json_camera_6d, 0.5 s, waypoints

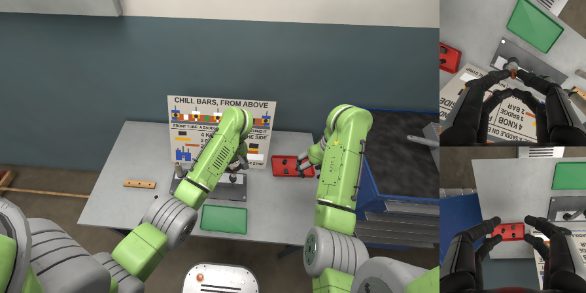R 317 86 703, 0 57 82, -100 -7 5, 39, tips 18 -27 146, 18 28 146, -18 28 147, -18 -27 146. L 48 75 779, 0 57 82, -92 32 -22, 9, tips 19 13 146, 18 -12 146, -18 -6 143, -18 6 143. Base. Head 5 55. Camera 1666, 0 -57 -82
{"right": {"position": [0.317, 0.086, 0.703], "rotation": [-0.080, 0.816, -0.573, -0.997, -0.066, 0.045], "gripper": 0.039, "thumb": [0.018, -0.027, 0.146], "index": [0.018, 0.028, 0.146], "middle": [-0.018, 0.028, 0.147], "ring": [-0.018, -0.027, 0.146]}, "left": {"position": [0.048, 0.075, 0.779], "rotation": [0.388, 0.756, -0.527, -0.921, 0.321, -0.219], "gripper": 0.009, "thumb": [0.019, 0.013, 0.146], "index": [0.018, -0.012, 0.146], "middle": [-0.018, -0.006, 0.143], "ring": [-0.018, 0.006, 0.143]}, "base": [0.000, 0.000, 0.000], "head": [0.086, 0.959]}

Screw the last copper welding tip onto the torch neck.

{"right": {"position": [0.317, 0.086, 0.703], "rotation": [-0.080, 0.816, -0.573, -0.997, -0.066, 0.046], "gripper": 0.039, "thumb": [0.018, -0.026, 0.146], "index": [0.018, 0.028, 0.146], "middle": [-0.018, 0.028, 0.147], "ring": [-0.018, -0.028, 0.146]}, "left": {"position": [0.055, 0.074, 0.780], "rotation": [0.005, 0.820, -0.573, -1.000, 0.005, -0.002], "gripper": 0.000, "thumb": [0.019, 0.005, 0.142], "index": [0.015, 0.001, 0.140], "middle": [-0.018, -0.001, 0.141], "ring": [-0.018, 0.001, 0.141]}, "base": [0.000, 0.000, 0.000], "head": [0.087, 0.959]}
